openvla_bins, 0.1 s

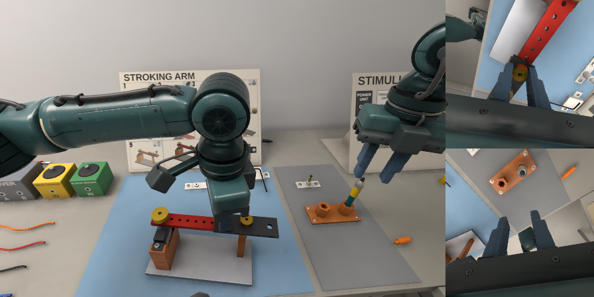R 274 44 372, 0 80 60, 95 18 -24, 33. L 1 119 354, 1 79 61, -21 -59 78, 21. Base. Head -6 37. Camera 1300, 0 -80 -61

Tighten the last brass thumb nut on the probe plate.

128 128 128 128 128 128 75 128 128 128 128 128 128 0 128 128 128 128 128
